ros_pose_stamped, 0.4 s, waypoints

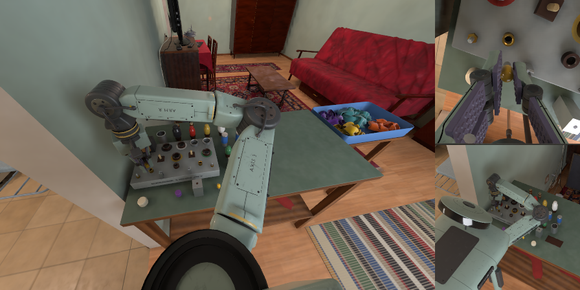R 587 176 118, 1 0 -100, 38 -93 0, 12. Base. Camera 236 -15 528, 69 -13 -71, -18 -98 0
pose: {position: {x: 0.5868, y: 0.1760, z: 0.1175}, orientation: {x: -0.981, y: -0.193, z: -0.003, w: 0.001}}
gripper: {position: 0.0116}
base: {forward: 0.0000, left: 0.0000, turn_left: 0.000}

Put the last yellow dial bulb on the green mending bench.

pose: {position: {x: 0.5205, y: 0.1475, z: 0.0775}, orientation: {x: -0.981, y: -0.193, z: 0.000, w: 0.001}}
gripper: {position: 0.0088}
base: {forward: -0.0004, left: 0.0005, turn_left: 0.000}
